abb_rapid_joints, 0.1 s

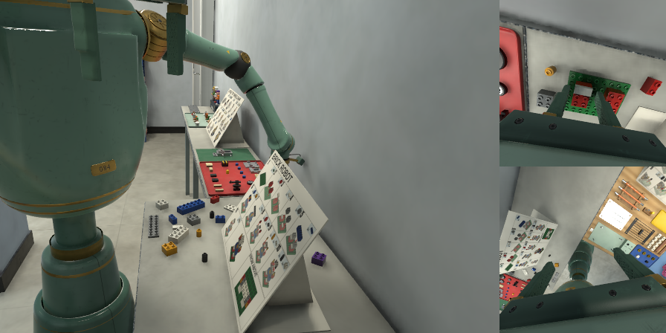R joints 126 30 -105 90 -99 114 -160, 451 -147 528, 0 0 -100, 0 -100 0, 110. L joints 48 77 -102 75 106 -41 53, 268 579 41, 0 0 -100, 72 -70 0, 47. Torso joints 476. Base. Camera 797 -432 567, -51 79 -34, 83 55 6
T_ROB_R: MoveAbsJ [125.7,30.2,-104.9,90.4,-98.7,113.7,-160.3], vmax, fine, tool0;
T_ROB_R: g_MoveTo 110.0;
T_ROB_L: MoveAbsJ [48.5,76.6,-101.6,74.7,105.9,-40.9,53.0], vmax, fine, tool0;
T_ROB_L: g_MoveTo 47.2;
Set_torso [476.0];
Set_base [0.0,0.0,0.0];

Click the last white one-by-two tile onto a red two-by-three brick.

T_ROB_R: MoveAbsJ [125.7,30.4,-104.9,90.6,-98.7,113.7,-160.3], vmax, fine, tool0;
T_ROB_L: MoveAbsJ [50.3,80.4,-101.3,81.7,101.2,-43.0,56.5], vmax, fine, tool0;
Set_base [0.3,0.1,0.0];
